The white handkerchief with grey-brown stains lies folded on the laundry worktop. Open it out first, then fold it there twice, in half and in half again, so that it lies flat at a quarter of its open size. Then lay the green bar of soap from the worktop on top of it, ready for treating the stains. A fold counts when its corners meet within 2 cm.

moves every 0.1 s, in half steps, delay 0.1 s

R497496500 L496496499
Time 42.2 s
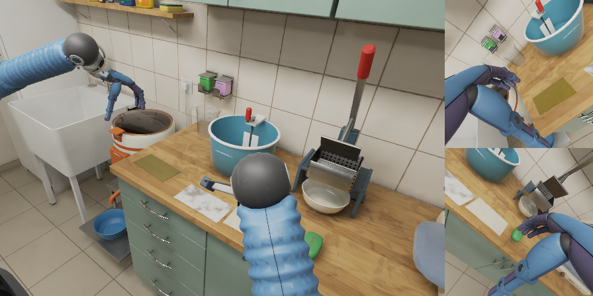C531 R528614348500600500558500582116t515473639i523611642m506611642r489611637e533636234 L423596459500600500443500418116t515527639i523389642m506389642r490388637e297588468

R496492499 L496492499
R496482499e498484496 L496482499e515512505
R497468497501500498500e497468492 L497470497501500498500e520512507
R497456497e495456490 L495458496e520500504
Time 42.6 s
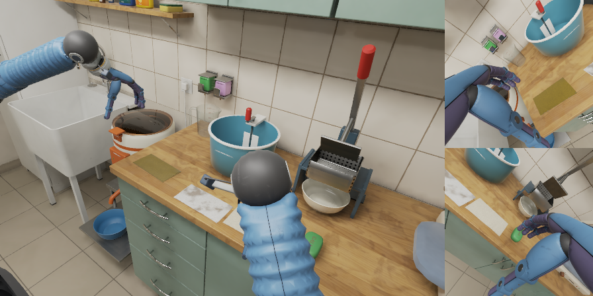C531 R528611348500600500557500582116t515473639i523611642m506611642r489611637e533635234 L423594459500600500443500418116t515527639i523389642m506389642r490388637e298589469

R494452498e497454495 L495454496e520490501
R496442499e499452504 L496444499e524484500
R497448500e499456504 L497448500e520482499
R497456500e497460497 L499458502e513480498
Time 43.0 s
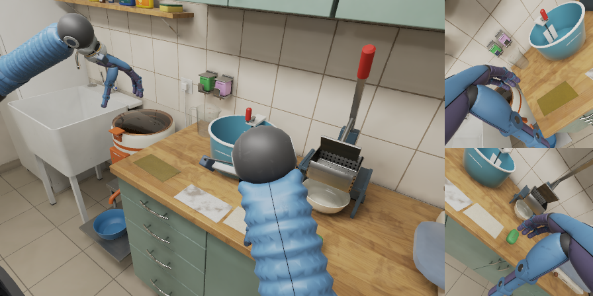C531 R528600348500600500557499582116t515473639i523611642m506611642r489611637e532624233 L422583458500600501443501418116t515527639i523389642m506389642r490388637e301587469

R497460500e495460496 L497462500e510478498
R497454500e497456497 L496454499e513474498
R496454499e497456497 L496456499e511474496
R496460499e497462497 L497462500e510478498
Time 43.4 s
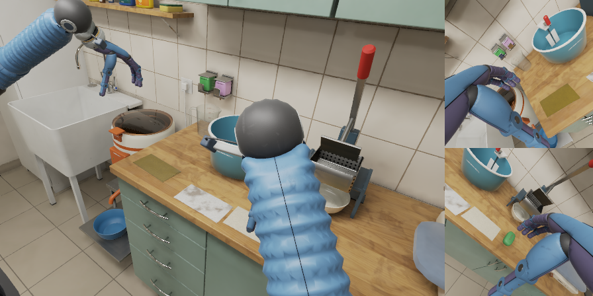C531 R528592348500600500558500582116t515473639i523611642m506611642r489611637e532614232 L422574458500600500443501418116t515527639i523389642m506389642r490388637e303581468

R497458500e497462500 L497460500e511478499
R499454502e497456500 L497454500e511472496
R497454500e497456497 L497456500e510472498
R496454499e498456499 L497456500e511472499
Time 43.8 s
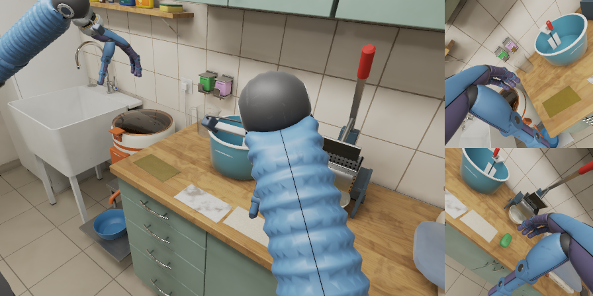C531 R528583348500600500558500582116t515473639i523611642m506611642r489611637e531605232 L423565458500600500443501418116t515527639i523389642m506389642r490388637e305575467

R496460499e498462499 L497462500e511478499
R497466500e498468499 L497468500e511484499
R497466500e499468502 L497466500e511482499
R497464500e499468502 L497466500e511482499
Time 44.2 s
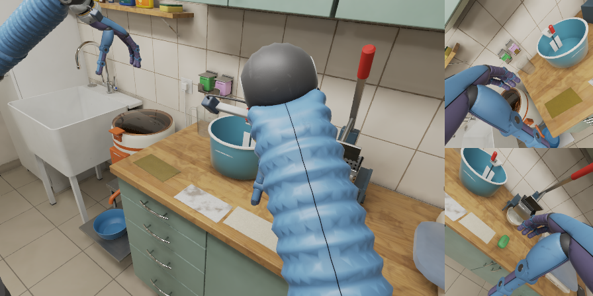C531 R528575348500600500558500582116t515473639i523611642m506611642r489611637e531596231 L423558459500600500443501418116t515527639i523389642m506389642r490388637e306570467

R496464499e497468500 L496466499e511482499
R496460499500500500500e498460499 L496462499e516480500
R497462500e498460499 L496462499e517486499
R497470500e498468499 L497472500e518494500
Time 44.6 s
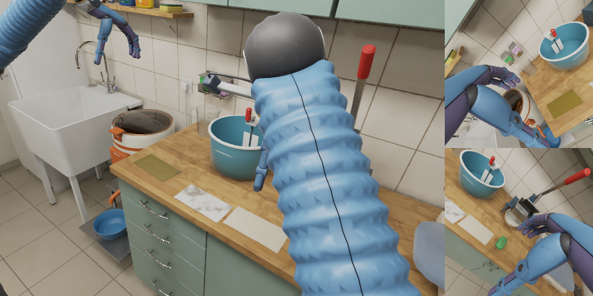C531 R528568348500600500558500582116t515473639i523611642m506611642r489611637e530588230 L423550459500600501443501418116t515527639i523389642m506389642r490388637e308565467

R497478500e497470495 L499480502499500502500e517498502
Re497482495 Le516506500
R496494499500500500500 L496498499
R496498499
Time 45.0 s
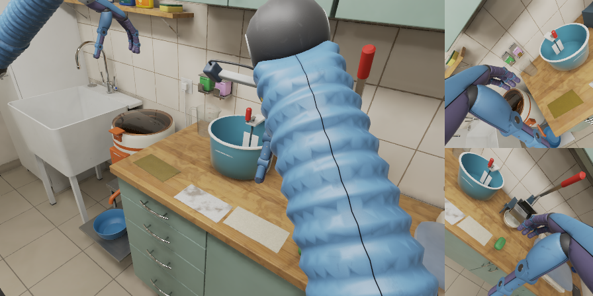C531 R528565348500600500557500582116t515473639i523611642m506611642r489612637e530581229 L423547459500600500443500418116t515527639i523389642m506389642r490388637e311564467

hold
hold
hold
Li499500500m500508500r500502500
Li496500500m499534494r499525500
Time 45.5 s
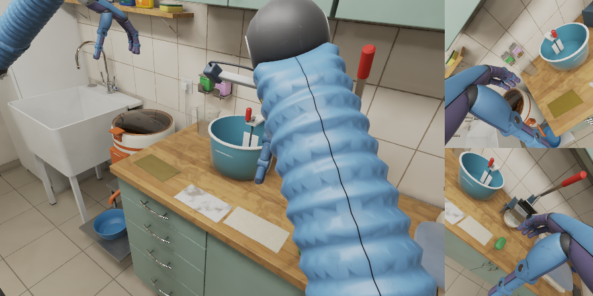C531 R528565348500600500558500582116t515473639i523611642m506611642r489612637e530582229 L423548459500600500443500418116t515527639i523389642m506389642r490388637e311565467

Li494500500m499567467r500561483
Li494500500m500561448r501570452
Li496500500m501534450r502547439
Lr502517455
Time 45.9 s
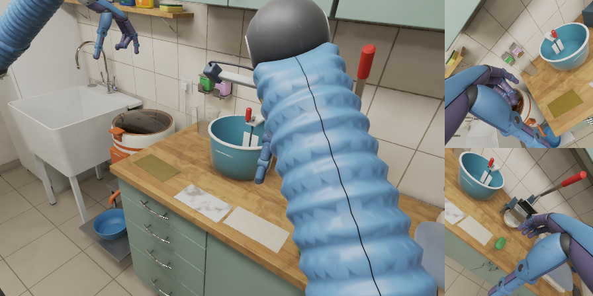C531 R528565348500600500558500582116t515473639i523611642m506611642r489612637e530582229 L423548459500600500443500418089t515527639i517389642m505456609r489452616e311565467

Lr501503481
Lm501501497r501500494
Lr500500498
Ri499500500m500492500r500498500 Lm500500499
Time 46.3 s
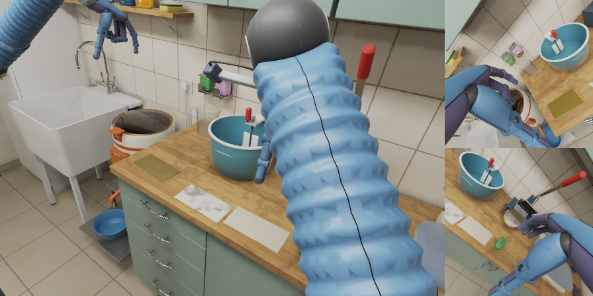C531 R528565348500600500558500582116t515473639i523611642m506611642r489612637e530582229 L423547459500600500443500418085t515527639i515389642m507466581r491469571e311565467

Ri496500500m498462493r499475500
Ri494500500m499436470r500439483
Ri494500500m501439445r501430452
Ri496500500m502466451r502453438
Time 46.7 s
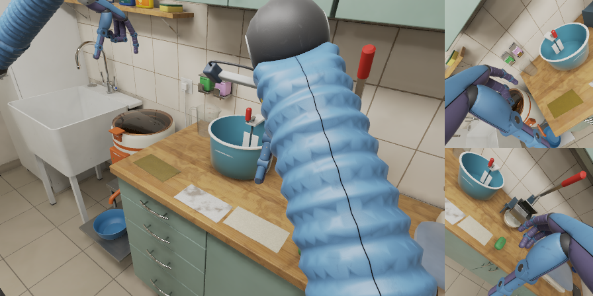C531 R528565348500600500558500582095t515473639i518611642m505554621r489562628e530582229 L423547459500600500443500418085t515527639i515389642m506466581r491469570e311565467

Rr502483455
Rm501498491
Rr501500495
Rm500500498
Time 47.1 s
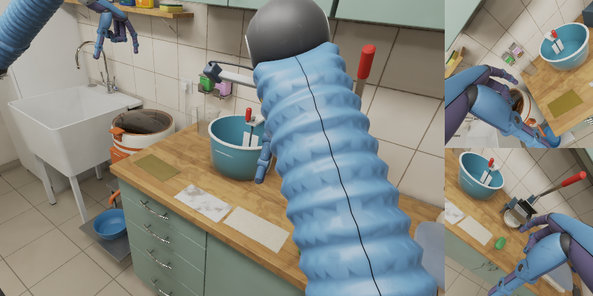C531 R528565348500600500558500582085t515473639i515611642m507534582r491531572e530582229 L423547459500600500443500418085t515527639i515389642m506466581r491469570e311564467

R494496500
R493496502502500504500
R489498504503502508500
R483500507505502512500e498496496
R478502510508504515500
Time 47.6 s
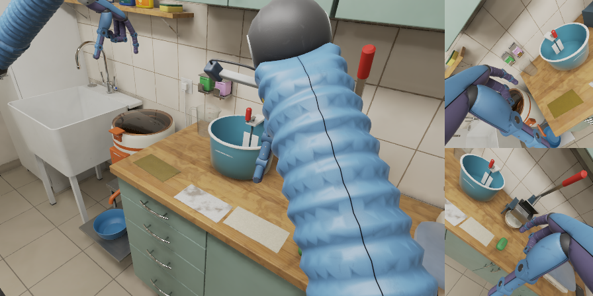C531 R527565349497600501558501582085t515473639i515611642m507534580r492532571e530582229 L423547459500600500443500418085t515527639i515389642m506466581r491469570e311564467

R475502510510504519500
R470504513510506525500e498504490
R466502515511508530500e496498489
R461500517511508536500e496498489
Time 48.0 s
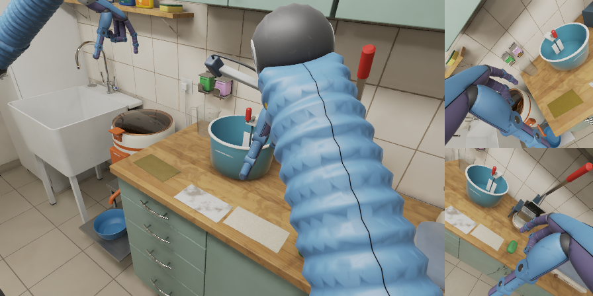C531 R522567352483598508560504580085t515473639i515611642m507534580r492532571e529581226 L423547459500600500443500418085t515527639i515389642m506466581r491469570e311564467

R459494517513510540500e495494485
R454496516513514546500e494504482
R454488516512516550500e494502482
R453482517511518557500e493496481
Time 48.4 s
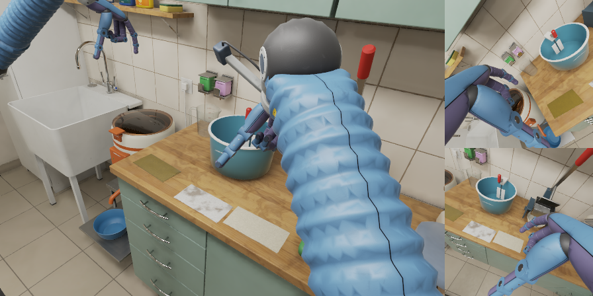C531 R512566356456588519564516576085t515473639i515611642m507534580r492532571e528581223 L423547459500600500443500418085t515527639i515389642m506466581r491469570e311564467

R456472517510520562500e493494481
R459468517508522568500e493496478
R461464517505524573500e493498481
R470452516503526579500e491494477
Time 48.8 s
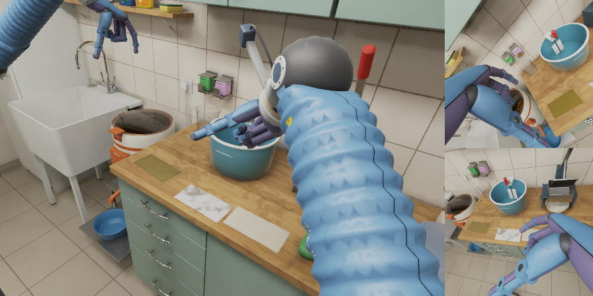C531 R502561361426559533562539568085t515473639i515611642m507534580r492532571e526579219 L423548459500600500443500418085t515527639i515389642m506466581r491469570e311565467

R478446516500528585500e490494475
R487444515498530588500e488490474
R498444514492530591500e490490475
R505444515487528594500e491490477
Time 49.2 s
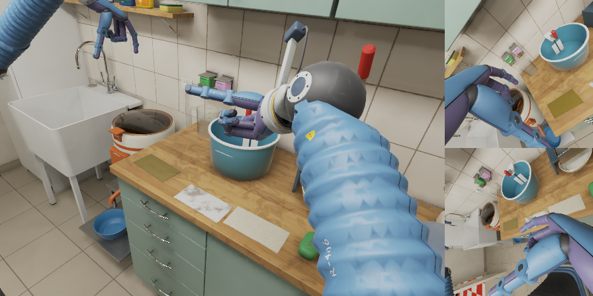C531 R497547366414508550540572557085t515473639i515611642m507534580r492532571e524578213 L423547459500600500443500418085t515527639i515389642m506466581r491469570e311564467

R511450515481524598500e493492481
R514456515477522599500e493490486
R514466515474518600500e495492485
R514478512470514601500e495492488
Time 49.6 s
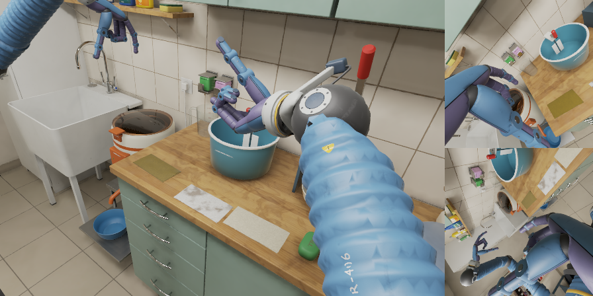C531 R501534370438460568489590543085t515473639i515611642m507534580r492532571e522575208 L423547459500600500443500418085t515527639i515389642m506466581r491469570e311564467

R514486512468512604500e495492488
R512496513465508605500e498492490
R511508512462504605500e497494492
R512520510461502606500e497494492
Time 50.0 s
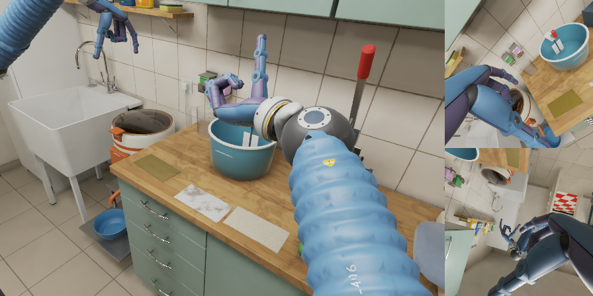C531 R507531374483447583429565527085t515473639i515611642m507534580r492532571e521572205 L423547459500600500443500418085t515527639i515389642m506466581r491469570e311564467

R512528510459502608500e497496492
R512534510461502609500e498496493
R515544513461504612500e498498496
R523550520460508613500
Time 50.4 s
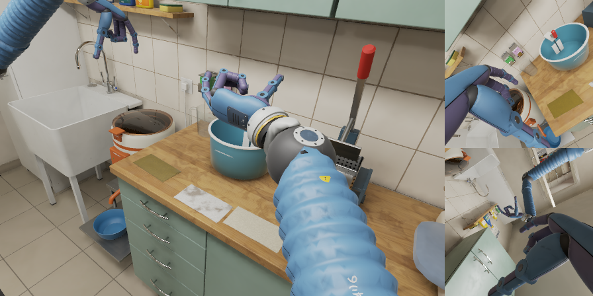C531 R512539377518477596402499518085t515473639i515611642m507534580r492532571e519571203 L423547459500600500443500418085t515527639i515389642m506466581r491469570e311564467

R529558533460512613500
R536564547463520603500
R541566557465526583500
R538566560465528565500e528502559
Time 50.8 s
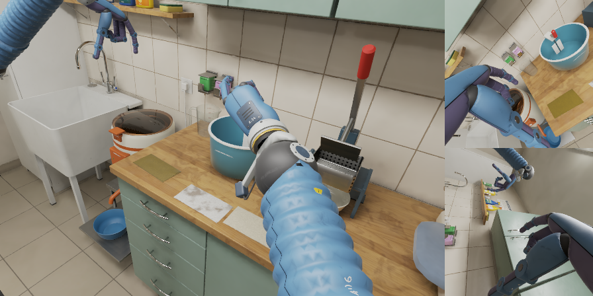C531 R520555384527525593435434537085t515473639i515611642m507534580r492532571e521573206 L423547459500600500443500418085t515527639i515389642m506466581r491469570e310564467

R537570567462530559500e534500574
R529582567457530553500e534504585
R518568555462526538500e528502580
R509564542462522531500e524502573
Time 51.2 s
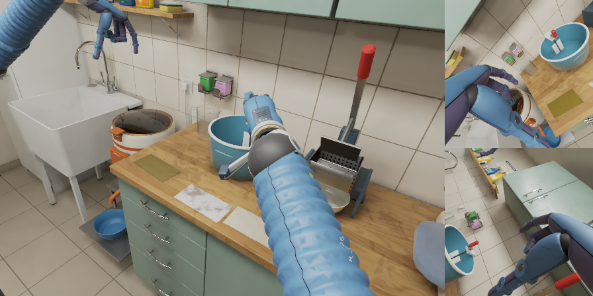C531 R528572396525559577475427564085t515473639i515611642m507534580r492532571e527573219 L423547459500600500443500418085t515527639i515389642m506466581r491469570e311564467

R500562534464520527500e522500567
R492560527463518524500e519498567
R484556521462516523500e516498570
R480548517463516521500e515492566
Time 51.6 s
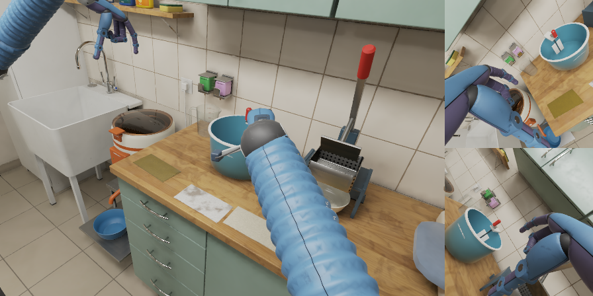C531 R528589402519582554501445583085t515473639i515611642m507534580r492532571e531573233 L423548459499600500443500418085t515527639i515389642m506466581r491469570e311565467

R478546510466514518500e512492563
R476542506466512515500e511494555
R475534502467510514500
R474526499471508512500
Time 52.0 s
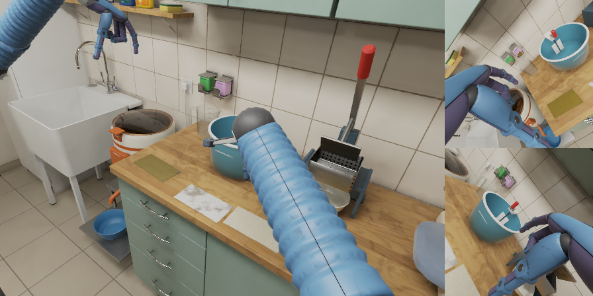C531 R524601404510595530516469594085t515473639i515611642m507534580r492532571e534571245 L423548459500600500443500418085t515527639i515389642m506466581r491469570e311565467

R476524497472508510500
R477520496474506509500
R478514494478506507500
R480510493482504506500e502486531
